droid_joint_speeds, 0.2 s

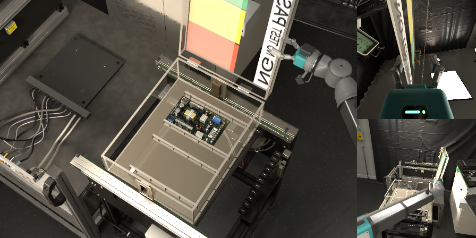R joints 42 167 193 90 -43 -83, 865 -564 1178, 100 1 0, -1 99 13, 51. Torso joints 679. Camera 519 395 2530, 29 -38 -88, -82 -56 -3

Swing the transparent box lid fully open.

[0.09, 0.033, 0.032, 0.04, -0.09, 0.38, 0.19, 0.001]
